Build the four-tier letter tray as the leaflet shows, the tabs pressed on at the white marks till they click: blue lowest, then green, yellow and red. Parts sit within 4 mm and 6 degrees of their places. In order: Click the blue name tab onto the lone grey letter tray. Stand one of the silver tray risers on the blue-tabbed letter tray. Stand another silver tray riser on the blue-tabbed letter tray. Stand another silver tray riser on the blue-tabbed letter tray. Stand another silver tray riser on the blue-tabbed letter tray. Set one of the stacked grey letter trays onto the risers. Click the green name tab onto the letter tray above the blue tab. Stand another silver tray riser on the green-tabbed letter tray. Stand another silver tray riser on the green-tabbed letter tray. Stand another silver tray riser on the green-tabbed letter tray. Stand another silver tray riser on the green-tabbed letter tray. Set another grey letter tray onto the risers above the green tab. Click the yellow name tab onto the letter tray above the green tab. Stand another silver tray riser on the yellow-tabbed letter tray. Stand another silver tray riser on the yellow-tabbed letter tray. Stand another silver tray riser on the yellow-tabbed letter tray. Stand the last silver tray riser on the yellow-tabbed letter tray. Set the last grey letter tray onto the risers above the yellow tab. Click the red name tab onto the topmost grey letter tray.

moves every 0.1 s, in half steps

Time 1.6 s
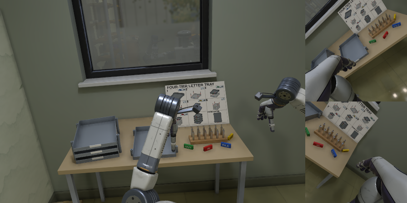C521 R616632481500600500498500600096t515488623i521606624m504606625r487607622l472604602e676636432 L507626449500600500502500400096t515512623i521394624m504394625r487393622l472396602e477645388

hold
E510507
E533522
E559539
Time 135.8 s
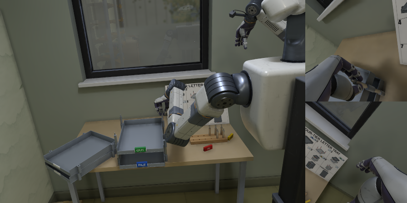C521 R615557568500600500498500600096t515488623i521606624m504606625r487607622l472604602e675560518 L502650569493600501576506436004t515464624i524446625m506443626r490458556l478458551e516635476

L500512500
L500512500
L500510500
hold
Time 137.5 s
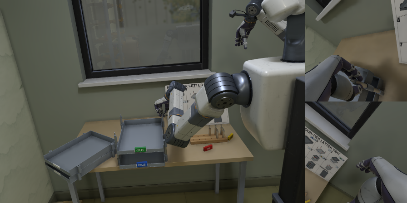C521 R615557568500600500498500600096t515488623i521606624m504606625r487607622l472604602e675560518 L502652569493600501576506435006t515465624i524446625m506442626r490457556l478458551e516636475

Lt500506500i500491500m500493500r500500501l500500501
L500496500t500508500i500489500m500492499r500503503l500502504
L503474500t500505500r500502506l500501503
L510450500500502500500t500502500i500496500m501498500r500500504l501502505
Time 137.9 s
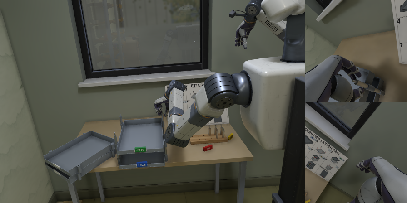C521 R615557568500600500498500600096t515488623i521606624m504606625r487607622l472604602e675560518 L502649569493600501576506435023t515473624i524434625m506434625r490459560l478460554e516636476

L534438497500508500500r500500503l501500503
L565444494501518498500r500500502l500500503
L590472490501526498500r500500502l500500502
L601502488500528497500r500500502
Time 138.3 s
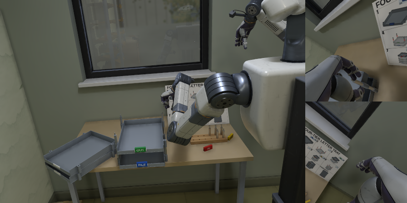C521 R615557568500600500498500600096t515488623i521606624m504606625r487607622l472604602e675560518 L516641568493600503566506425023t515472624i524434625m507434626r490459563l478460558e518635478

L604524488500528497500r500500502l501500501
L603534489500530497500r500500502l501500501
L601542488501530498500e524522480
L600544490501528498500r500501501l500501501
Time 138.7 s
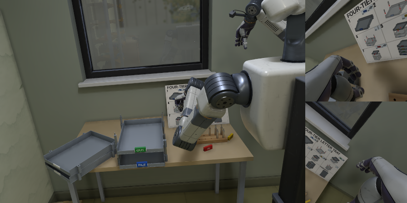C521 R615557568500600500498500600096t515488623i521606624m504606625r487607622l472604602e675560518 L534646566495600504552506415023t515472624i524434625m507434626r490459565l479460559e524640475

L600544490500528497500r500501501
L600542490500528497500
L601544488500528497500
L598544489500528497500
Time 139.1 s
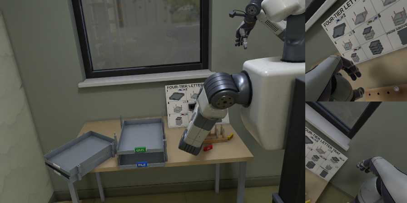C521 R615557568500600500498500600096t515488623i521606624m504606625r487607622l472604602e675560518 L557656563497600504532505406023t515472624i524434625m507434626r490460566l478461560e530644472

L593550490500526497500
L582554492501524498500e519512487
L558554494501516498500e501506491
L530546496501508498500e491502491
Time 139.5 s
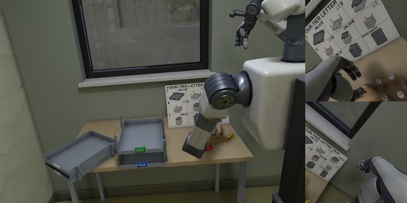C521 R615557568500600500498500600096t515488623i521606624m504606625r487607622l472604602e675560518 L571665562498600505519505402023t515472624i524434625m507434626r490460566l478461560e534646469

L508530499
hold
hold
L500498500
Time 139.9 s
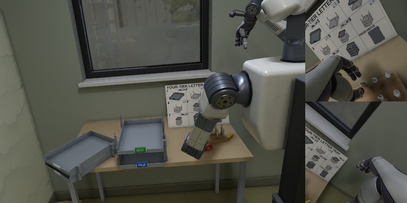C521 R615557568500600500498500600096t515488623i521606624m504606625r487607622l472604602e675560518 L572669562499600505518505402023t515472624i524434625m507434626r490460566l478461560e533646468

hold
hold
L502522501
L500542503t500495500i500504500m500506500
L502552501497500500500
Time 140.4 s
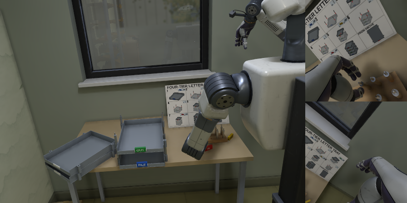C521 R615557568500600500498500600096t515488623i521606624m504606625r487607622l472604602e675560518 L572673562499600505518505402021t515471624i524435625m507435626r490460566l478461560e533647467

L500544500t500495500i500504500m500506499
L500528500t500496500i500504500m500506499
Lt500496500i500504500m500505500
L500500500t500496500i500504500m500504500
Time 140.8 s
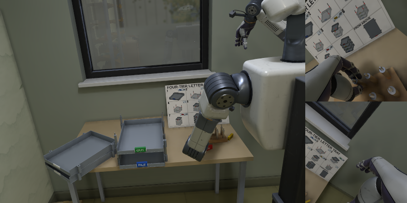C521 R615557568500600500498500600096t515488623i521606624m504606625r487607622l472604602e675560518 L572679562499600504518504402009t515466624i524440625m507443625r490460566l478461560e534648466

Lt500501500i500504500m500499500
Li500504501
Li500505500
Lt500496499i499501499m500502499
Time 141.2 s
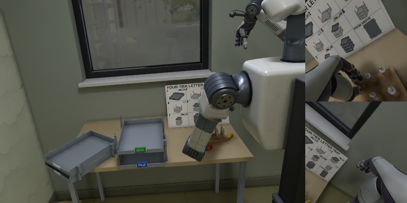C521 R615557568500600500498500600096t515488623i521606624m504606625r487607622l472604602e675560518 L572679562499600504518504402009t515467625i524445626m507442625r490460566l478461560e534648466

Lt501491498i499501498m499504499r500500498l501500498
Lt501492498r500500497
Lt501492498i499503499m499504499r500500497l501499497
Lt500492498i499504499m500505498r500500497
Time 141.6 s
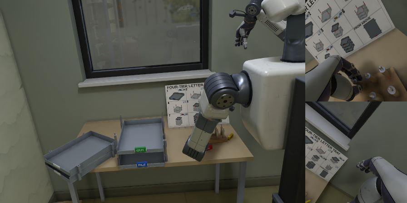C521 R615557568500600500498500600096t515488623i521606624m504606625r487607622l472604602e675560518 L572679562499600504518504402005t515464624i523444625m506443625r490460563l479461557e534648466

Lr500500497l501500497
Lr500500497l500500498
Lr500500497l500500498
Lr500499497l500500498
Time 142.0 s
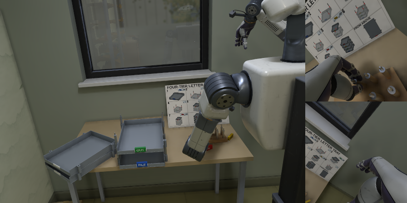C521 R615557568500600500498500600096t515488623i521606624m504606625r487607622l472604602e675560518 L572679562499600504518504402005t515464624i523445625m506443625r490460560l479460555e534648466

hold
L500496500r500499498l500499498
L498474499
L493450495500502500500
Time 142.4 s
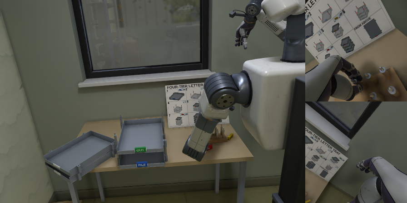C521 R615557568500600500498500600096t515488623i521606624m504606625r487607622l472604602e675560518 L572679562499600504518504402005t515464624i523445625m506443625r490459558l479460552e534648466

L471434479500508500500t499492497i500503499m500506497r500499499l500499499
L444434461500512500500
L423446446502516501500
L415458440500518500500t499490497i499503499r499499499
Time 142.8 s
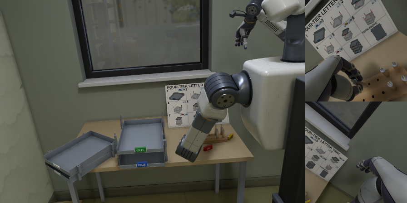C521 R615557568500600500498500600096t515488623i521606624m504606625r487607622l472604602e675560518 L563665555499600505511505401005t515464624i524445625m507443625r490458556l478459551e524646463

L412466438500520500500t499489497m499507497e401478443
L412466438500520500500e399468439
L412466438499518502500t500489496r500499500
L412466438499518502500
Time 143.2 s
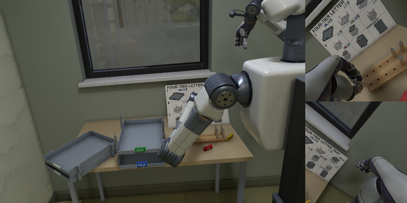C521 R615557568500600500498500600096t515488623i521606624m504606625r487607622l472604602e675560518 L545658543499600506498506400004t515463624i524445625m506443625r490457556l478459551e504641450

L412466438500518500500m500508496
L412466438500520500500
L412466438500520500500t499491498m500507497
L412466438500518500500t499490497
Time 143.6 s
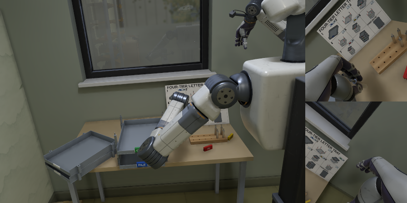C521 R615557568500600500498500600096t515488623i521606624m504606625r487607622l472604602e675561518 L527651530499600506484506401004t515464624i524445625m506443625r490457556l478459551e486628433

L413466439500518500500t499489496m499508496e448424410
L413466439500518500500t499490497m499507496e470440410
L413470439500520500500t499489496m500508496e491460415
L415480443499518502500
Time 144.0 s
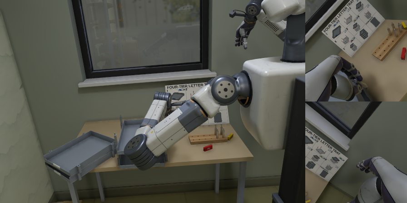C521 R615557568500600500498500600096t515488623i521606624m504606625r487607622l472604602e675561518 L510644518500600507471507404004t515463624i523446625m506443625r490457556l478459551e479616415

L437504458499512502500
L463524476500506500500
L484522491
L495510497499502502500t499493498i500501500m499506497
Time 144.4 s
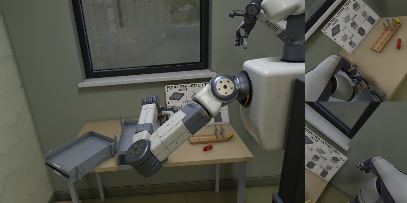C521 R615557568500600500498500600096t515488623i521606624m504606625r487607622l472604602e675560518 L501647511501600507466507406004t515464624i523446625m507443625r490457556l478459551e482616407

hold
Lm499507497
hold
L502500501
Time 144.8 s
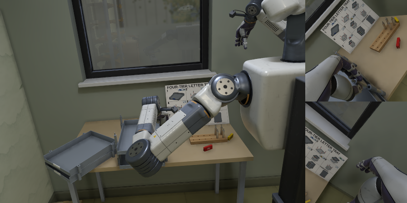C521 R615557568500600500498500600096t515488623i521606624m504606625r487607622l472604602e675560518 L501647511500600506465506406005t514464624i524445625m506443625r490457556l478459551e482615407

L504500501498498499500
L506502499498498496500
hold
L500504500
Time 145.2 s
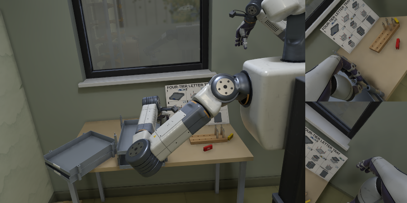C521 R615557568500600500498500600096t515488623i521606624m504606625r487607622l472604602e675560518 L502647511501600506466506406005t514464624i524445625m506443625r490457556l478459551e482616407

L500506500
L500510500
L500508500
L498506499
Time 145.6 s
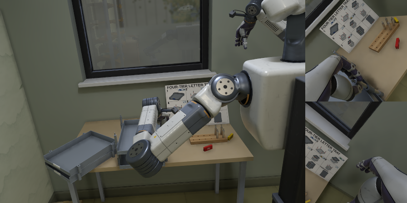C521 R615557568500600500498500600096t515488623i521606624m504606625r487607622l472604602e675560518 L502649511501600505466506406005t514464624i524445625m506443625r490457556l478459551e482616407

hold
L500502500
L500504500
L500510500
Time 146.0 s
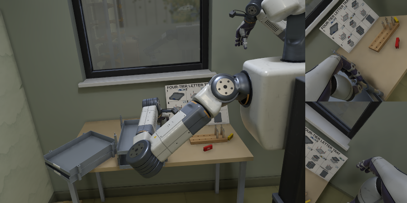C521 R615557568500600500498500600096t515488623i521606624m504606625r487607622l472604602e675560518 L502649511501600506466506406005t514464624i524445625m506443625r490457556l478459551e483616406

L500512500
L500512500
L500512500
hold
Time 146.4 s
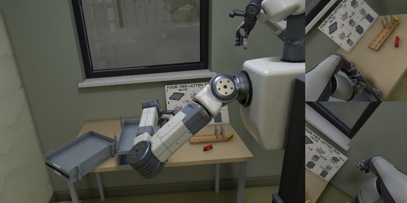C521 R615557568500600500498500600096t515488623i521606624m504606625r487607622l472604602e675560518 L502652511501600505466506406005t514464624i524445625m506443625r490457556l478459551e483617406

hold
L500500500t498492497
Lt498491497
Lm500507496
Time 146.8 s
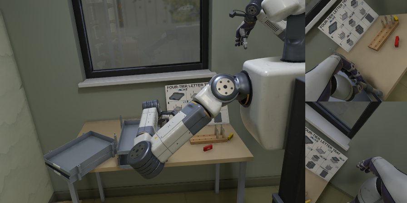C521 R615557568500600500498500600096t515488623i521606624m504606625r487607622l472604602e675560518 L502652511501600505466506406004t514464624i524445625m506443625r490457556l478459551e483617406

hold
hold
hold
Lt499495498m500505498
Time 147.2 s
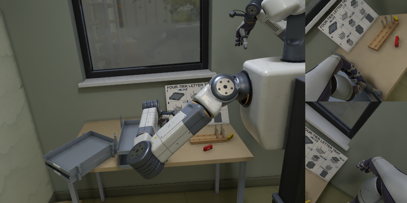C521 R615557568500600500498500600096t515488623i521606624m504606625r487607622l472604602e675560518 L502652511501600505466506406004t514464624i524445625m506443625r490457556l478459551e483617406

Lt500499500i500501500m500501500
Lt500501500i500498500m500498500
Lt500503500i500496500m500496500
Lt500506500i501490501m500493500r500501501l500500501
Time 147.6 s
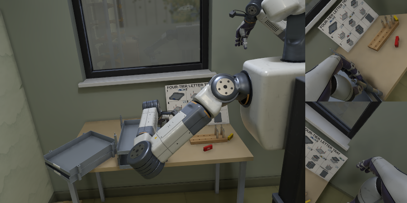C521 R615557568500600500498500600096t515488623i521606624m504606625r487607622l472604602e675560518 L502652511501600505466506406010t514466624i524443625m506440625r490457556l478459551e483617406

L500496500t500508500i500490500m500492500r500502503l500500503
L498478499t501505500i500493500m500495500r500501503l500501503
L493456500502498501500r500501506l501502505
L471440499504488501500r500501505l501501503
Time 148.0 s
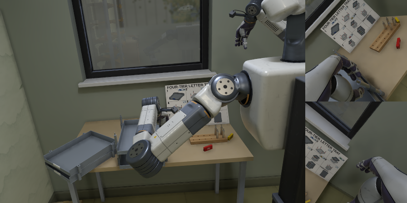C521 R615557568500600500498500600096t515488623i521606624m504606625r487607622l472604602e675560518 L501646511501600506467506406023t515472624i524434625m506434625r490459561l478460556e482616406

L447438499507478497500r500500504l500500503
L421460498511470495500r500500502l500500502
L409490497512464496500r500500502
L417532496511468498500
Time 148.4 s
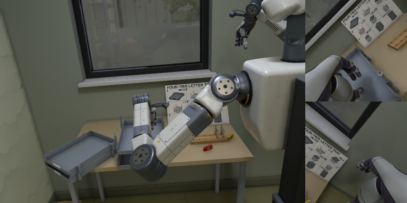C521 R615557568500600500498500600096t515488623i521606624m504606625r487607622l472604602e675560518 L487639511502599513485513402024t515472624i524434625m506434625r490459565l478460558e485618403

L438554498510476500500l501500501
L464548499506486502500r500501501
L487522501
L499504502502498501500l500501501
